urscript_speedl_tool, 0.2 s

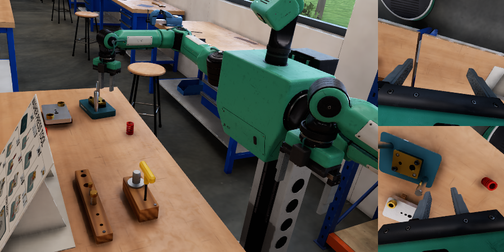R -297 557 1464, 0 100 0, 92 0 -38, 40. L 285 420 617, 0 100 0, 51 0 -86, 110. Base. Camera 1592, 5 43 90, 99 -11 0

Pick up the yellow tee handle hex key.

speedl(in_tool([-0.170, 0.148, -0.023, 0.01, 0.00, -1.39]), a=5) # right
rq_move(163) # right
speedl(in_tool([0.000, 0.000, 0.000, 0.00, 0.00, 0.00]), a=5) # left
rq_move(0) # left
set_base([0.000, 0.000, 0.00])
